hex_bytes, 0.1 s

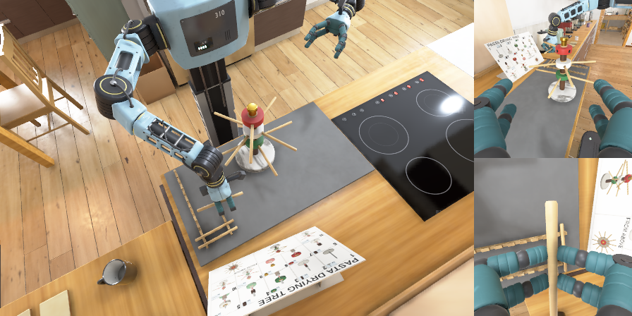R -112 775 249, 9 97 -21, 34 -23 -91, 4, tips 19 -11 108, 19 10 108, -19 10 108, -19 -10 108. L 250 591 757, -60 27 -76, -78 4 63, 100, tips 19 58 131, 19 -58 131, -19 -58 131, -19 58 131. Base. Camera 939, -8 88 47, 100 9 0

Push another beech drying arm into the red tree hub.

8AE8136ED8187F884DFFF8008008008008008008008008008008008008008008008008008001B2800800800800800800800800800800800800800800800
